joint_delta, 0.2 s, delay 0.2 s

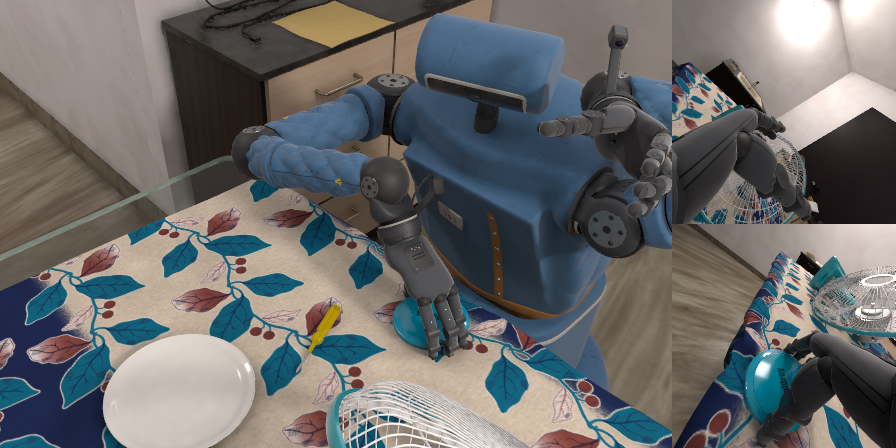R joints 118 7 -74 105 83 -69 26, 499 137 775, -5 3 -100, 27 96 2, 96, tips 17 -15 121, 29 109 122, 6 110 123, -18 104 121. L joints 32 126 59 143 -116 104 4, 483 305 1137, 99 -9 14, -10 -100 0, 96, tips 17 13 122, 29 -106 124, 6 -107 125, -18 -107 121. Torso joints 30. Camera 1067 548 1501, -53 -58 -62, -74 68 0

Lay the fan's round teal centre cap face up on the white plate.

R502499502499502499500497t500510503i499492503m500496501r500500500
